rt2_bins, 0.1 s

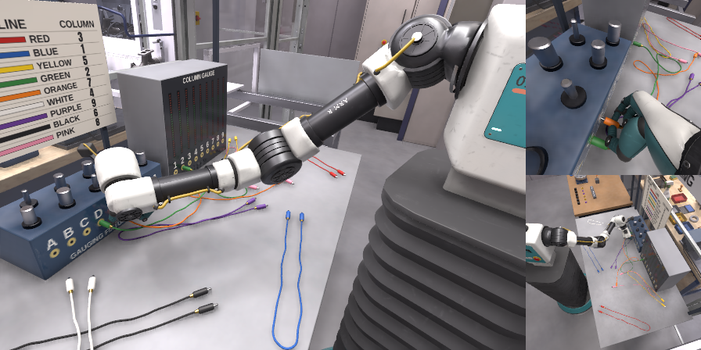R 398 -643 38, 34 -29 -89, -91 -33 -24, 1, tips 17 34 106, 19 57 108, 6 45 63, -10 43 56, -22 42 51. Base. Camera 619 -22 515, -67 -56 -48, -67 74 8

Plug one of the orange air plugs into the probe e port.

0 128 128 128 128 128 128 255 128 129 128 128 127 128 128 128 128 128 128 128 128 128 128 128 128 128
